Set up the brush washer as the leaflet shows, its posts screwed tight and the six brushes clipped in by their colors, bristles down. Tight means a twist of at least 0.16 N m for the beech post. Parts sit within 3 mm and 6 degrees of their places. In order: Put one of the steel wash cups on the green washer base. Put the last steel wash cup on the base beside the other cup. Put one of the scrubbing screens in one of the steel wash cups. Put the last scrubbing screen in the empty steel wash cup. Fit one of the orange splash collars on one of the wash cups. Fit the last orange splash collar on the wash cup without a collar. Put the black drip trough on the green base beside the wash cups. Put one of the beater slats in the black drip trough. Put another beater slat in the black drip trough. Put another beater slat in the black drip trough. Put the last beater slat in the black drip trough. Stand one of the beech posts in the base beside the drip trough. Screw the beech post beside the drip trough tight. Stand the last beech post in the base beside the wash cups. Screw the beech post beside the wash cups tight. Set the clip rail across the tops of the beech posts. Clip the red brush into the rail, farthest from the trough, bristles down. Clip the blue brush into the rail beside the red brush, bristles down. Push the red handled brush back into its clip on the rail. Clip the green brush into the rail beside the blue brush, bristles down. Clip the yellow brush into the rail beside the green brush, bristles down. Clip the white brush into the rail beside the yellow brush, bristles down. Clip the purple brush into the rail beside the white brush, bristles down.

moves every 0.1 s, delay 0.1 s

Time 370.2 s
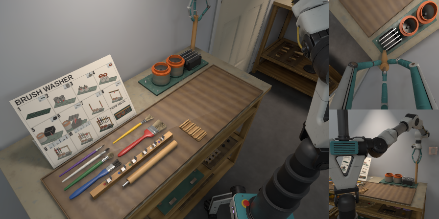C546 R543652570499600504407498537020t500485699i516508699m487510699e601554501

R501497497500514500500t500520493i473489489m521482490
R501497497500514500500t500522492i469488487m523480488
R501498497500514500500t500524491i467488486m524478487
R501498498500514500500i466489486
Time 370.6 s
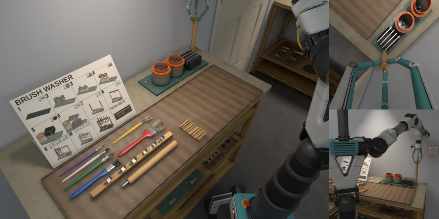C546 R544652570499600504414498551019t500485699i517506699m489511699e600553500

R501498498500514500500t500523491i465490486m523476487
R501497498500513500500i465492486m522475487
R501497498501510500500i464493486m520474487
R501497498501508501500i464495486m519472487
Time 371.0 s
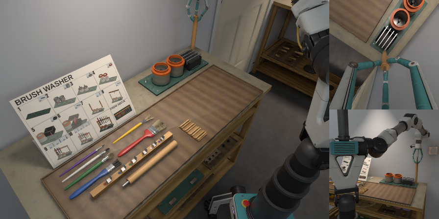C546 R544652570500600503422498563019t500486698i518505699m490512699e599553500

R502498498500498500500
Rt501523491i463496486m519471487
Rt501523491i462497486m518470487
hold
